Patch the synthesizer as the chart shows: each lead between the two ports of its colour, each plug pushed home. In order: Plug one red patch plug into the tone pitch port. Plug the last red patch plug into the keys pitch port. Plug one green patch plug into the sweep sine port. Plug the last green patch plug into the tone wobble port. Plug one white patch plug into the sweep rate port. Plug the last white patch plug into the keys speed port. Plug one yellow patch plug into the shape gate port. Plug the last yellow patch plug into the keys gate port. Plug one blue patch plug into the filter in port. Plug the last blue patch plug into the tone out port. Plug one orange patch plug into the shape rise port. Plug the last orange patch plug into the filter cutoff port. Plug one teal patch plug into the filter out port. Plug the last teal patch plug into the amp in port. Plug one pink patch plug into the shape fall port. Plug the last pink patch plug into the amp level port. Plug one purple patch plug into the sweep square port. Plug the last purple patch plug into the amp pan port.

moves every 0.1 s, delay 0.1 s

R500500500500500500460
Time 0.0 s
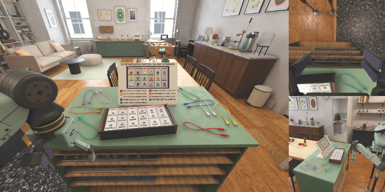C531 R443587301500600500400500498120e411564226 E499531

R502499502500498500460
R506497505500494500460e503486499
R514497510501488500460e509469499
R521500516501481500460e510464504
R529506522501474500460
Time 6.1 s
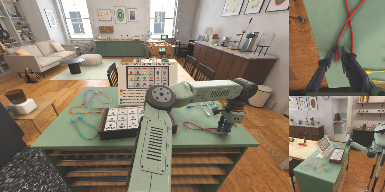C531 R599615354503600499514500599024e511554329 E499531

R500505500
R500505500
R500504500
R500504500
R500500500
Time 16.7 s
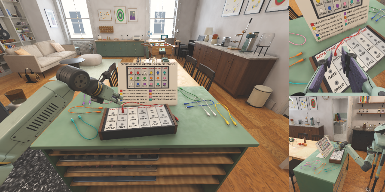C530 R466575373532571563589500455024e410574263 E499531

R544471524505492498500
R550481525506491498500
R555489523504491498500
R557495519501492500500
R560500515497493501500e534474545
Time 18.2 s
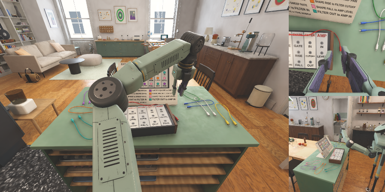C531 R544575384498599517598499518024e476545324 E499531

R507520497488488496500
R504513498493493497500
hold
hold
R500500500500500500500
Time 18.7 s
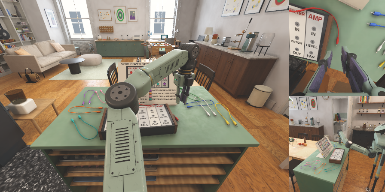C531 R548585382501600496593500537024e482551328 E499531

hold
hold
R500508502500501500500
R499518503500503500500
R499531505500505500500
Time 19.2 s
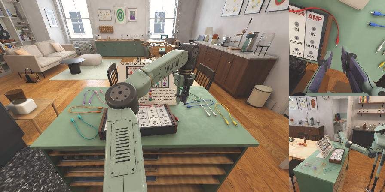C530 R548586383501600496593500537024e482552328 E499531

R499540507500506500500
R499545508500506500500
R499544507501506500500
R499537505501505500500
R500528502
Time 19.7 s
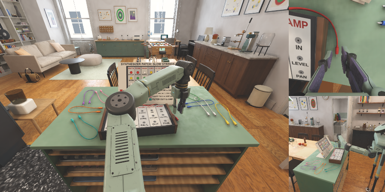C531 R547607386501600496596500527024e479562330 E499531

R500519501500501500500
R500511500
R500505500
hold
hold
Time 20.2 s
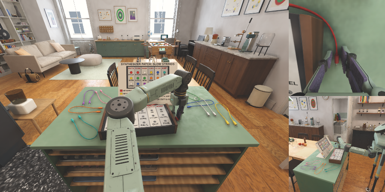C531 R547617387501600497597500524024e478566331 E499531

R500500500500500500476
hold
hold
hold
hold
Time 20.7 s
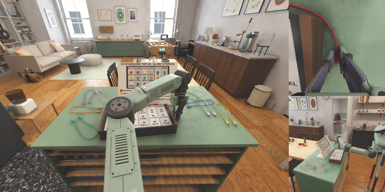C531 R547617387501600497597500524011e478566331 E499531

hold
hold
hold
R500499500
R500493500
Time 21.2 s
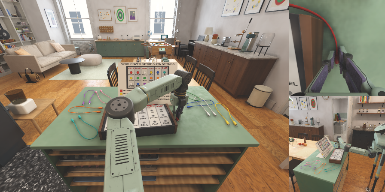C531 R547617387501600497597500524010e478566331 E499531

R501485501502502500500
R502472501505505500500
R504461502507507501500
R506451503512511502500
R506446503516516502500
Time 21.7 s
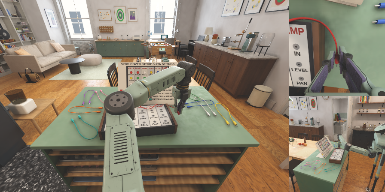C531 R549603387500600505599499516010e479560330 E499531

R501444503520519501500
R493445503522518500500
R482451502520515499500e464486482
R471456501518512498500e458502484
R459463501515508498500e454508482
